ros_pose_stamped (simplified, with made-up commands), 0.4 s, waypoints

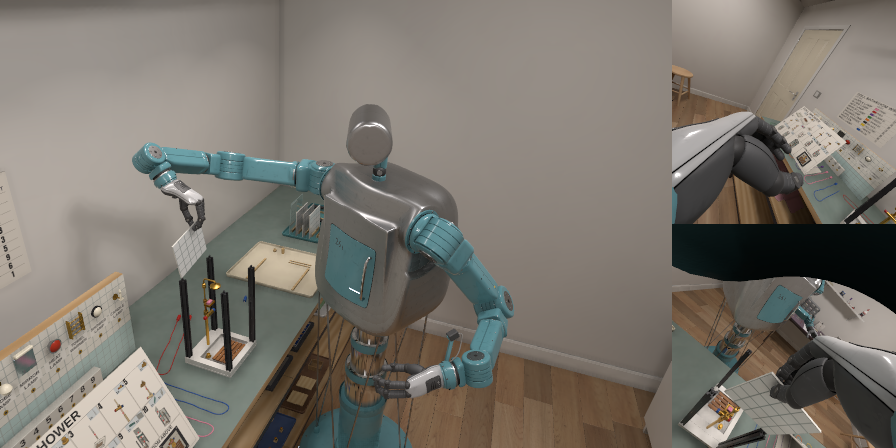R 445 -317 453, -4 7 -100, -52 85 8, 0, tips 16 40 124, 22 53 125, 4 54 125. L 268 315 281, 36 -89 -26, -93 -38 0, 31, tips 15 -23 125, 21 -70 125, 4 -70 125. Base. Camera 935 902 1125, -57 -68 -46, -78 62 6
right_pose: {position: {x: 0.4450, y: -0.3172, z: 0.4531}, orientation: {x: 0.272, y: -0.961, z: -0.041, w: 0.010}}
right_gripper: {position: 0.0000}
right_thumb: {thumb_x: 0.0162, thumb_y: 0.0397, thumb_z: 0.1241}
right_index: {index_x: 0.0220, index_y: 0.0531, index_z: 0.1254}
right_middle: {middle_x: 0.0044, middle_y: 0.0542, middle_z: 0.1250}
left_pose: {position: {x: 0.2680, y: 0.3151, z: 0.2812}, orientation: {x: 0.658, y: -0.443, z: 0.505, w: 0.340}}
left_gripper: {position: 0.0313}
left_thumb: {thumb_x: 0.0154, thumb_y: -0.0233, thumb_z: 0.1247}
left_index: {index_x: 0.0209, index_y: -0.0697, index_z: 0.1252}
left_middle: {middle_x: 0.0043, middle_y: -0.0695, middle_z: 0.1252}
base: {forward: 0.0000, left: 0.0000, turn_left: 0.000}

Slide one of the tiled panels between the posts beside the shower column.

right_pose: {position: {x: 0.4443, y: -0.3179, z: 0.4511}, orientation: {x: 0.272, y: -0.961, z: -0.041, w: 0.010}}
right_thumb: {thumb_x: 0.0176, thumb_y: 0.0529, thumb_z: 0.1191}
right_index: {index_x: 0.0205, index_y: 0.0442, index_z: 0.1219}
right_middle: {middle_x: 0.0045, middle_y: 0.0506, middle_z: 0.1233}
left_gripper: {position: 0.0311}
left_thumb: {thumb_x: 0.0156, thumb_y: -0.0233, thumb_z: 0.1247}
left_middle: {middle_x: 0.0043, middle_y: -0.0693, middle_z: 0.1248}
base: {forward: -0.0001, left: -0.0001, turn_left: 0.000}
